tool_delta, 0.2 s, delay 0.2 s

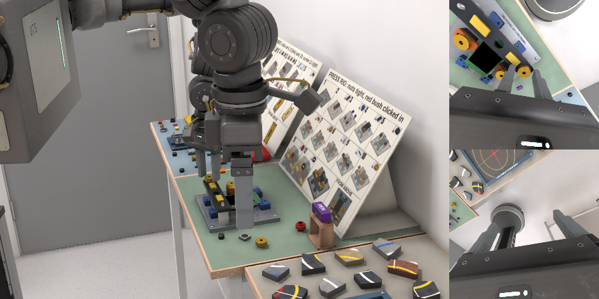R 9 358 693, 0 100 0, -2 0 -100, 110. L -68 623 1333, 0 100 0, -77 0 64, 35. Base. Camera 699, -2 39 92, 100 5 0

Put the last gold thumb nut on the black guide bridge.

R500500500500500500500 L511474485500500478501 B500500500
